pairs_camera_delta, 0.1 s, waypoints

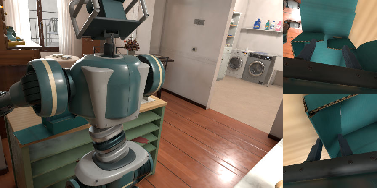R -385 103 1308, -52 77 37, -63 -6 -77, 40. L -548 126 1142, -12 92 37, -65 -35 67, 68. Base. Camera 663, 10 -93 -36

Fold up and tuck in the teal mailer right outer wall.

R: position x=-7 y=+4 z=+7 rotation rx=+11.1 ry=+3.9 rz=-6.1 grip=-17 | L: position x=-1 y=+12 z=+3 rotation rx=-0.9 ry=+0.3 rz=-0.7 grip=+1 | base forward=+0 left=+1 turn_left=+0.0
